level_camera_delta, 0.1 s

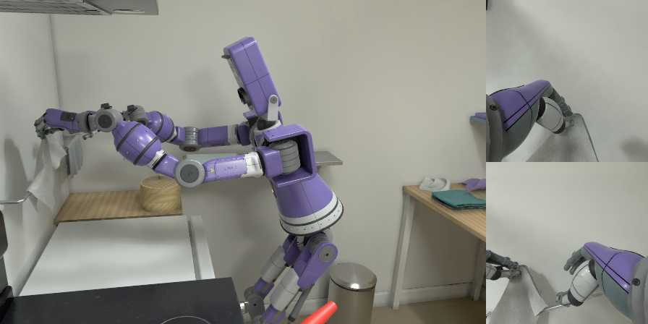R -572 320 1378, -47 45 -76, -86 -44 26, 48, tips 15 16 124, 21 78 126, 4 78 126, -12 79 122. L -615 283 1226, -74 57 36, 67 57 47, 0, tips 15 -40 124, 21 -53 126, 5 -52 125, -12 -46 120. Base. Camera 724, 1 29 96, 100 -2 0

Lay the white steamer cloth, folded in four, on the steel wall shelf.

R496504489497498496499t500500501i500499500m500500500r500499500 L500500500t503470485i498521490m500509496r500500500
